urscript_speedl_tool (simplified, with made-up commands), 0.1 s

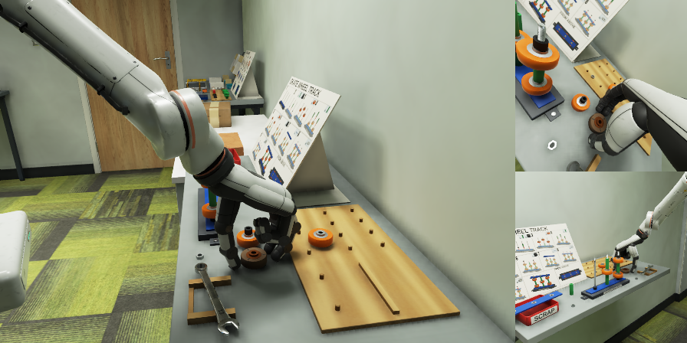R -13 370 568, -2 100 -1, 88 2 48, 56, tips 21 27 177, 34 104 178, 9 105 178, -14 58 88, -31 56 79. Base. Camera 1192, -1 35 94, 100 2 0

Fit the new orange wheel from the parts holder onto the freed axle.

speedl(in_tool([0.001, -0.003, -0.010, 0.00, 0.00, 0.00]), a=5)
rq_move(150)
set_thumb([0.000, 0.000, 0.000])
set_index([0.000, 0.010, 0.000])
set_middle([0.000, 0.000, 0.000])
set_ring([0.001, 0.008, 0.011])
set_little([0.001, 0.002, 0.010])
set_base([0.000, 0.000, 0.00])
